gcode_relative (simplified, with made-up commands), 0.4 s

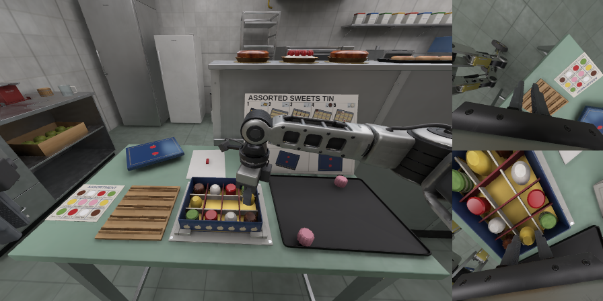R 430 -104 922, 0 0 -100, 88 -47 0, 30. L 308 310 1032, 0 0 -100, 94 34 0, 16. Base. Camera 129 -9 1268, 84 -9 -54, -10 -99 0

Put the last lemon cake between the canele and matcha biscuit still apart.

T1 G91 G1 X-0.2 Y-1.4 Z-17.2 A0.0 B0.0 C0.0 S30.0
